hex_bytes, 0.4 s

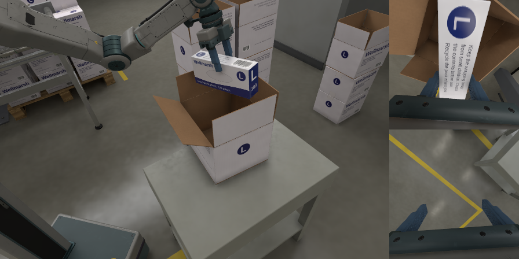R -79 465 -15, 0 100 0, 25 0 97, 110. L 50 414 710, 23 95 -20, 65 0 76, 52. Camera 821, -7 70 71, 99 11 0

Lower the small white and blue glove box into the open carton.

7F58018078008007FF0008197D88F0817896853946
